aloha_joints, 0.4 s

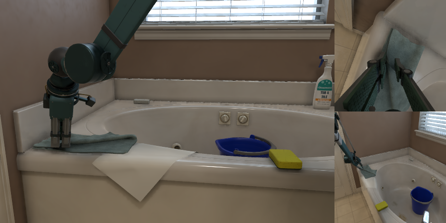R joints -26 66 138 -16 66 -38, 1078 430 539, 48 -5 -88, 81 -36 46, 24. Torso joints 22. Camera 130 692 847, 78 -59 -23, -60 -80 0
[-0.457, 1.148, 2.412, -0.282, 1.149, -0.671, 0.14, 0.022]

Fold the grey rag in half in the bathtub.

[-0.416, 1.090, 2.365, -0.222, 1.218, -0.674, 0.19, 0.022]
